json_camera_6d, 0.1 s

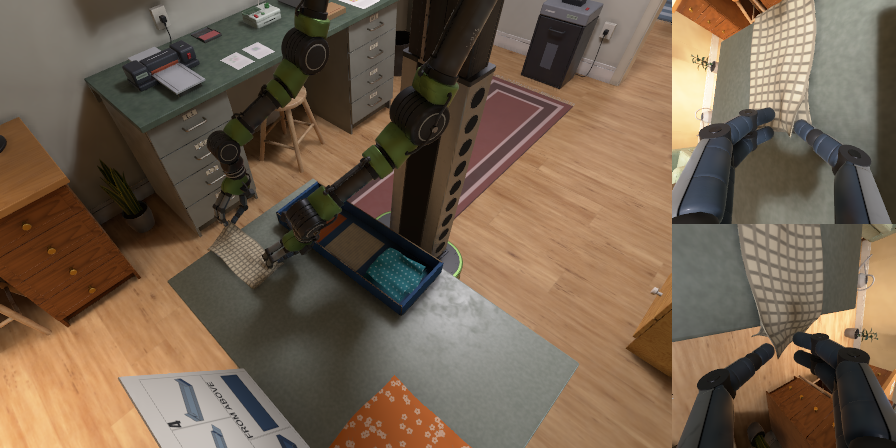R -328 -13 1233, -27 92 30, -60 8 -79, 20, tips 0 -19 145, 12 18 146, -12 18 147. L -171 101 1126, -64 54 55, 61 -8 79, 20, tips 0 19 145, 12 -18 147, -12 -18 147. Base. Camera 950, -7 -64 -77
{"right": {"position": [-0.328, -0.013, 1.233], "rotation": [0.750, 0.393, -0.532, -0.604, 0.079, -0.793], "gripper": 0.020, "thumb": [0.000, -0.019, 0.145], "index": [0.012, 0.018, 0.146], "middle": [-0.012, 0.018, 0.147]}, "left": {"position": [-0.171, 0.101, 1.126], "rotation": [-0.468, -0.841, 0.272, 0.605, -0.080, 0.792], "gripper": 0.020, "thumb": [0.000, 0.019, 0.145], "index": [0.012, -0.018, 0.147], "middle": [-0.012, -0.018, 0.147]}, "base": [0.000, 0.000, 0.000]}

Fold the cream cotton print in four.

{"right": {"position": [-0.318, -0.030, 1.235], "rotation": [0.750, 0.393, -0.532, -0.604, 0.078, -0.793], "gripper": 0.020, "thumb": [0.000, -0.020, 0.145], "index": [0.012, 0.018, 0.146], "middle": [-0.012, 0.018, 0.147]}, "left": {"position": [-0.155, 0.087, 1.124], "rotation": [-0.468, -0.841, 0.271, 0.604, -0.080, 0.793], "gripper": 0.021, "thumb": [0.000, 0.019, 0.145], "index": [0.012, -0.019, 0.147], "middle": [-0.012, -0.018, 0.147]}, "base": [0.000, 0.000, 0.000]}
